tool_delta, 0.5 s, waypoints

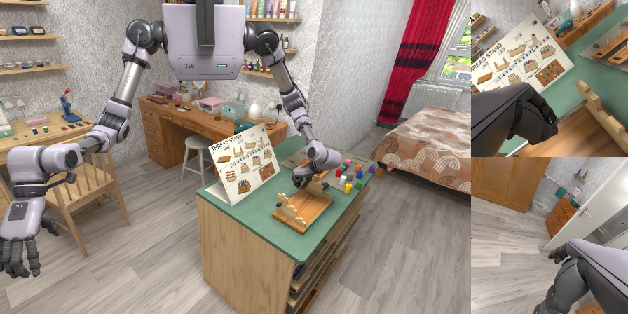R -461 501 403, 0 100 0, 13 0 -99, 96, tips 15 -12 123, 26 105 124, 5 106 125, -16 106 122, -40 102 103. L 320 676 927, 0 100 0, 73 0 -69, 3, tips 15 -37 124, 21 -55 126, 5 -55 125, -12 -42 56, -28 -40 51. Base. Camera 1510, 1 49 87, 100 -2 0

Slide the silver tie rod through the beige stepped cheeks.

R500500500t500500500 L504500500500500500497t502485495i499509497m500506498r500500500l500500500
